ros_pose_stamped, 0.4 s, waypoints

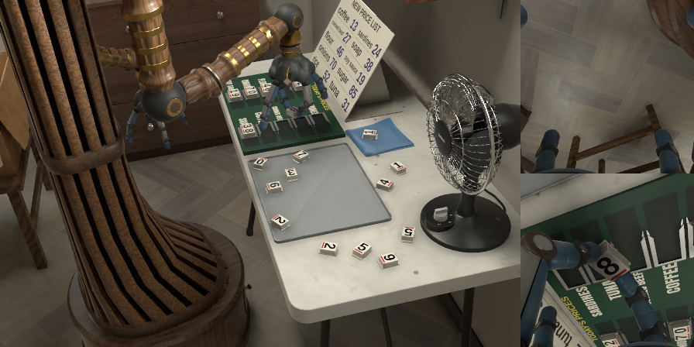R 486 -138 837, 1 0 -100, -20 98 -1, 29, tips 0 -23 176, 116 0 177, 0 25 176, -116 0 177. L 198 419 567, 0 0 -100, 0 -100 0, 195, tips 0 110 179, 110 0 179, 0 -110 179, -110 0 179. Base. Camera -242 -1572 1774, 31 75 -58, 90 -44 -8
right_pose: {position: {x: 0.4863, y: -0.1377, z: 0.8369}, orientation: {x: -0.099, y: 0.995, z: -0.002, w: 0.005}}
right_gripper: {position: 0.0292}
right_thumb: {thumb_x: 0.0000, thumb_y: -0.0234, thumb_z: 0.1760}
right_index: {index_x: 0.1155, index_y: 0.0001, index_z: 0.1774}
right_middle: {middle_x: 0.0005, middle_y: 0.0255, middle_z: 0.1762}
right_ring: {ring_x: -0.1157, ring_y: -0.0002, ring_z: 0.1767}
left_pose: {position: {x: 0.1980, y: 0.4191, z: 0.5669}, orientation: {x: -1.000, y: 0.000, z: 0.001, w: 0.000}}
left_gripper: {position: 0.1954}
left_thumb: {thumb_x: 0.0000, thumb_y: 0.1098, thumb_z: 0.1788}
left_index: {index_x: 0.1098, index_y: 0.0000, index_z: 0.1788}
left_middle: {middle_x: 0.0000, middle_y: -0.1098, middle_z: 0.1788}
left_ring: {ring_x: -0.1098, ring_y: 0.0000, ring_z: 0.1788}
base: {forward: 0.0000, left: 0.0000, turn_left: 0.000}

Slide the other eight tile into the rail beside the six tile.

right_pose: {position: {x: 0.4856, y: -0.0785, z: 0.8319}, orientation: {x: -0.310, y: 0.951, z: 0.004, w: 0.005}}
right_gripper: {position: 0.0143}
right_thumb: {thumb_x: 0.0000, thumb_y: 0.0006, thumb_z: 0.1616}
right_index: {index_x: 0.1154, index_y: 0.0001, index_z: 0.1774}
right_middle: {middle_x: -0.0014, middle_y: -0.0136, middle_z: 0.1482}
right_ring: {ring_x: -0.1154, ring_y: -0.0002, ring_z: 0.1769}
left_pose: {position: {x: 0.1980, y: 0.4189, z: 0.5670}, orientation: {x: -1.000, y: 0.000, z: 0.001, w: 0.001}}
base: {forward: 0.0000, left: 0.0001, turn_left: 0.000}
